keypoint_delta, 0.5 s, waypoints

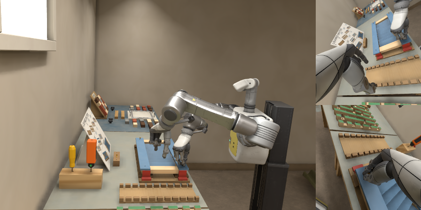R 169 550 1336, 13 99 7, -67 14 -73, 0, tips 18 47 134, 26 58 135, 7 55 134, -11 45 64. L 37 402 1086, 0 100 1, 46 0 -89, 44, tips 12 -9 132, 16 -93 134, 7 -47 80, -11 -43 71. Base. Camera 1475, 1 18 98, 100 -6 0

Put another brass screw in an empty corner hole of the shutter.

R500500500513497514487503486t498486501i500513500m500514501r500499508 L500500500502500496498500504t500500500i500500499m500500500r500500499 B500500500
